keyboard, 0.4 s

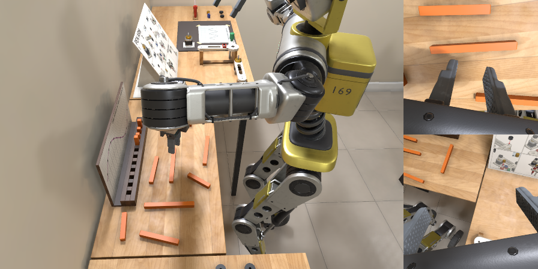R 85 392 1082, -51 82 -27, -47 -1 88, 110. L -89 675 655, -6 99 -10, 31 11 95, 34. Base. Camera 769, 0 69 72, 100 0 0

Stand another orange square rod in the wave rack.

L> d31 f4 s29 k4 e5 l14
